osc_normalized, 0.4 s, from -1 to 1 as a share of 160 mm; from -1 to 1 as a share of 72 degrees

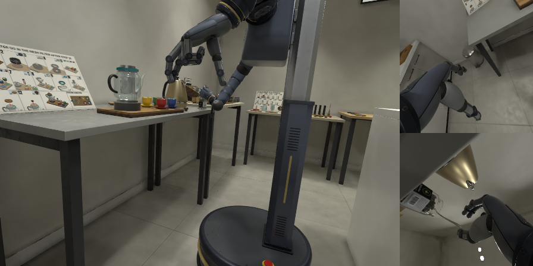R 449 -487 934, 14 -91 38, 94 24 23, 34, tips 15 22 125, 23 71 126, 6 72 125, -10 40 66, -21 39 60. L 144 539 957, 0 0 -100, -97 -26 0, 96, tips 15 12 123, 24 -106 124, 7 -106 126, -10 -40 66, -21 -39 60. Base. Camera -37 1022 931, 32 -93 -19, -94 -33 7

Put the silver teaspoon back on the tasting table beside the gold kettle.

[-0.001, -0.003, -0.049, -0.070, -0.024, -0.016, 0.29, 0.000, 0.000, 0.000, 0.000, 0.000, 0.000, 0.000, 0.000, 0.000, 0.000, 0.000, 0.000, 0.000, 0.000, 0.000, 0.000, 0.000, 0.000, 0.000, 0.000, 0.000, -1.00, 0.000, 0.000, 0.000, 0.000, 0.000, 0.000, 0.000, 0.000, 0.000, 0.000, 0.000, 0.000, 0.000, 0.000, 0.000, 0.000, 0.000, 0.000]
